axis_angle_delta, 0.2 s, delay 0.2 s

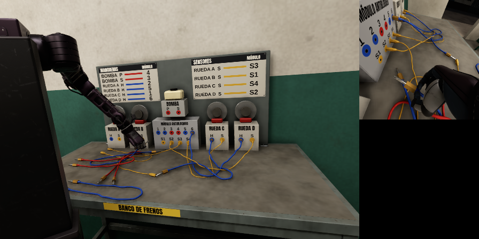R 327 -437 50, 41 -22 -89, -86 -42 -29, 1, tips 15 27 90, 16 43 92, 5 38 53, -9 35 47, -18 35 43. Base. Camera -688 -199 423, 88 -41 -22, -44 -90 -7

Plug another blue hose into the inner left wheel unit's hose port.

position: 2.3 2.7 0.4; rotation: 0.35 -0.46 0.81 13.3; gripper: 0.0; thumb: 0.1 1.3 -0.7; index: 0.3 -1.3 -1.0; middle: 0.0 0.0 0.0; ring: 0.0 0.0 0.0; little: 0.0 0.0 0.0
base: 0.0 0.0 0.0
